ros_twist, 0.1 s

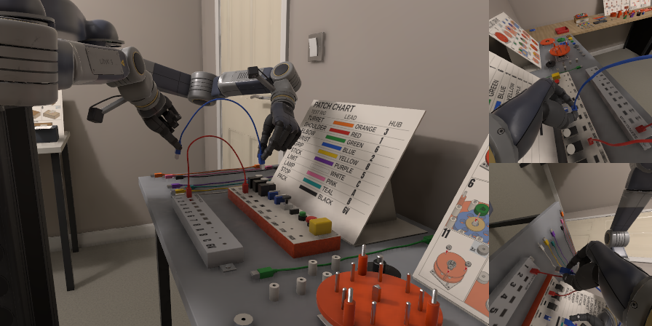R 325 -30 164, 58 21 -79, -34 94 0, 2, tips 16 35 124, 16 61 126, 7 45 65, -10 42 57, -21 41 52. L 533 -41 142, -45 -17 -88, -35 94 0, 2, tips 15 -35 124, 16 -58 125, 7 -45 63, -10 -43 56, -22 -42 51. Base. Camera 478 -902 316, 1 97 -22, 100 -1 0

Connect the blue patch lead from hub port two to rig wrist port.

right_twist: {linear: {x: 0.038, y: -0.018, z: -0.095}, angular: {x: 0.10, y: -0.36, z: 0.00}}
right_gripper: {position: 0.001}
right_thumb: {thumb_x: 0.000, thumb_y: 0.000, thumb_z: 0.000}
right_index: {index_x: 0.000, index_y: 0.000, index_z: 0.000}
right_middle: {middle_x: 0.000, middle_y: 0.000, middle_z: 0.000}
right_ring: {ring_x: 0.000, ring_y: 0.000, ring_z: 0.000}
right_little: {little_x: 0.000, little_y: 0.000, little_z: 0.000}
left_twist: {linear: {x: -0.019, y: -0.040, z: -0.144}, angular: {x: -0.11, y: 0.26, z: 0.02}}
left_gripper: {position: 0.000}
left_thumb: {thumb_x: 0.000, thumb_y: 0.000, thumb_z: 0.000}
left_index: {index_x: 0.000, index_y: 0.000, index_z: 0.000}
left_middle: {middle_x: 0.000, middle_y: 0.000, middle_z: 0.000}
left_ring: {ring_x: 0.000, ring_y: 0.000, ring_z: 0.000}
left_little: {little_x: 0.000, little_y: 0.000, little_z: 0.000}
cmd_vel: {linear: {x: 0.000, y: 0.000}, angular: {z: 0.00}}
